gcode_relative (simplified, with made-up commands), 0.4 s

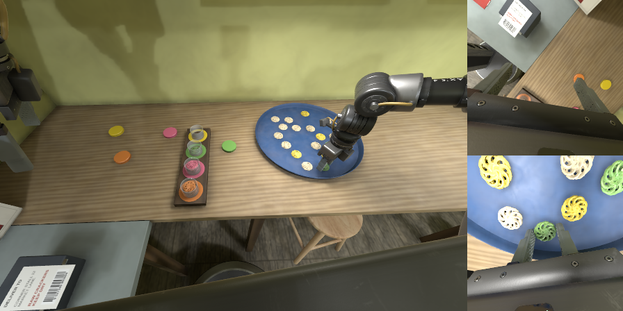R 445 -395 20, 0 0 -100, 42 -91 0, 39. L 383 305 327, -11 28 -95, 93 36 0, 110. Base. Head -9 52. Camera 125 -11 545, 61 -9 -78, -15 -99 0

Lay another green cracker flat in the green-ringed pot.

T1 G91 G1 X8.0 Y29.7 Z49.3 A0.0 B0.0 C0.0 S36.0
T2 G91 G1 X0.0 Y-0.3 Z0.1
